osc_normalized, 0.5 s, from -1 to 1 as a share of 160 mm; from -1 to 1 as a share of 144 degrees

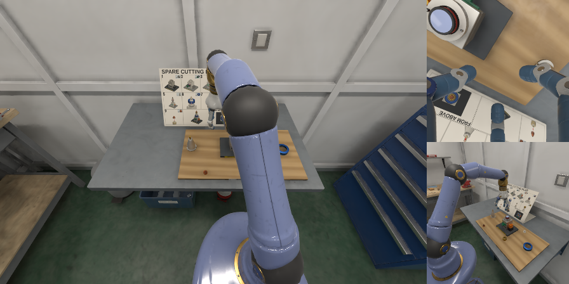R 561 104 165, -1 0 -100, 2 100 0, 58, tips 0 -37 147, 32 19 146, -32 18 147. Base. Camera 18 147 647, 66 -3 -75, -5 -100 0

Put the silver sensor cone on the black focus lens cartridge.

[-0.065, 0.550, -0.235, 0.001, -0.001, 0.187, 0.19, 0.000, 0.000, 0.000, 0.000, 0.000, 0.000, 0.000, 0.000, 0.000, 0.000, 0.000, 0.000]
